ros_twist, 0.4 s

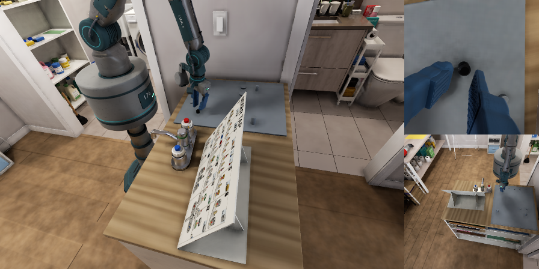R 432 -19 56, -14 7 -99, -88 45 16, 24. Base. Camera 694 -761 615, -23 68 -70, 97 24 -8

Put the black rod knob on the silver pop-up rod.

twist: {linear: {x: -0.001, y: 0.005, z: -0.011}, angular: {x: 0.00, y: 0.00, z: 0.00}}
gripper: {position: 0.024}
cmd_vel: {linear: {x: 0.000, y: 0.000}, angular: {z: 0.000}}
